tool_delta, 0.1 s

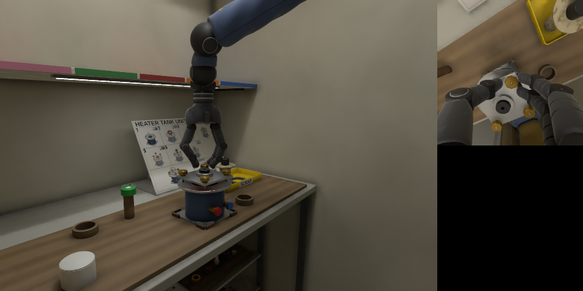R -45 183 778, 0 100 0, 96 0 29, 27, tips 0 -26 177, 15 24 178, -15 24 178. Base. Camera 344, 0 17 99, 100 -1 0

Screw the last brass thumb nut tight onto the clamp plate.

R499501500500500451499t500500500i500500500m500500500 B500500500
